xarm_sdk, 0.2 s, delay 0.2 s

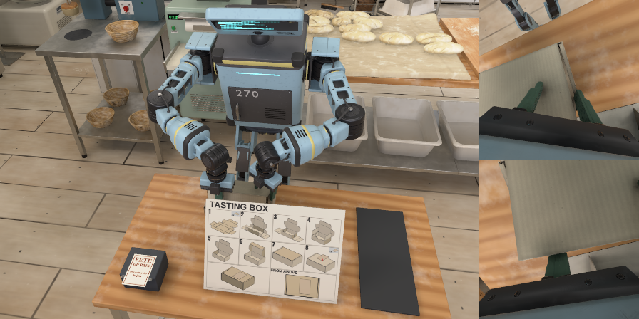R 557 -74 115, 0 0 -100, 0 100 0, 0. L 495 79 130, -20 -7 -98, 52 84 -17, 61. Base. Camera 1533 234 1164, -75 -17 -64, -19 98 -4
right.set_servo_cartesian([556.9, -73.7, 115.1, 179.7, 0.0, -180.0])
right.set_gripper_position(0)
left.set_servo_cartesian([494.8, 78.7, 129.6, -170.4, -7.9, 146.9])
left.set_gripper_position(471)
base.move(0.0, 0.0, 0.0)

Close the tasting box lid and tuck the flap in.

right.set_servo_cartesian([562.1, -74.3, 102.9, 179.7, -0.2, -179.9])
left.set_servo_cartesian([500.1, 86.7, 114.0, -175.6, 0.6, 150.9])
left.set_gripper_position(525)
